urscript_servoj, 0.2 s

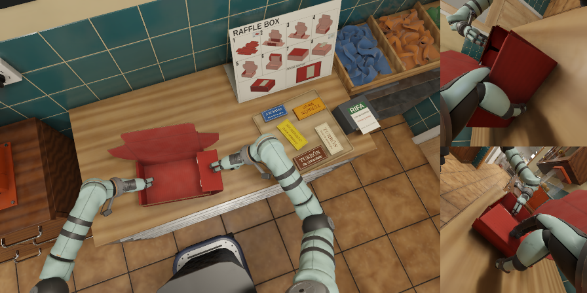R joints 24 36 -7 98 114 -99 -25, 446 -196 82, 5 25 -97, 19 95 25, 52, tips 13 7 104, 18 68 106, 3 76 108. L joints 44 37 -44 79 109 -67 -59, 505 91 15, 25 -17 -95, 15 98 -13, 21, tips 13 -23 104, 17 -57 105, 3 -57 106. Torso joints 308. Base. Camera 256 -112 1010, 28 -10 -95, -33 -94 1
servoj([0.4145, 0.6198, -0.1212, 1.7098, 1.9819, -1.7203, -0.4343]) # right
rq_move(89) # right
set_thumb([0.013, 0.007, 0.104]) # right
set_index([0.018, 0.068, 0.106]) # right
set_middle([0.003, 0.076, 0.108]) # right
servoj([0.7763, 0.6388, -0.7710, 1.3807, 1.9062, -1.1636, -1.0226]) # left
rq_move(189) # left
set_thumb([0.013, -0.023, 0.104]) # left
set_index([0.017, -0.057, 0.105]) # left
set_middle([0.003, -0.057, 0.106]) # left
set_torso([0.308])
set_base([0.000, 0.000, 0.0000])

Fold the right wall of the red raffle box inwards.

servoj([0.4283, 0.5807, -0.1203, 1.7018, 1.9664, -1.7158, -0.4293]) # right
rq_move(85) # right
set_thumb([0.013, 0.006, 0.104]) # right
set_index([0.018, 0.071, 0.105]) # right
set_middle([0.002, 0.074, 0.107]) # right
servoj([0.7635, 0.6189, -0.7646, 1.3416, 1.9090, -1.1563, -1.0735]) # left
rq_move(171) # left
set_thumb([0.014, -0.017, 0.105]) # left
